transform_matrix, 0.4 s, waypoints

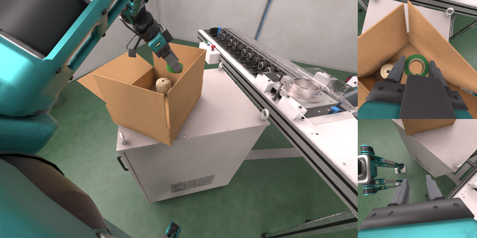R 419 -140 1093, -2 51 -86, 100 6 1, 43. L 558 303 1006, 38 -44 -81, -76 -65 0, 60. Camera 110 39 1255, 60 34 -72, 49 -87 0
right matrix: -0.051 0.998 -0.024 0.419 0.861 0.056 0.505 -0.140 0.506 0.005 -0.863 1.093; gripper: 0.043
left matrix: 0.531 -0.759 0.377 0.558 -0.616 -0.651 -0.444 0.303 0.582 0.004 -0.813 1.006; gripper: 0.060

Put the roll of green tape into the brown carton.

left matrix: 0.442 -0.845 0.300 0.529 -0.699 -0.534 -0.475 0.304 0.562 0.000 -0.827 0.888; gripper: 0.048
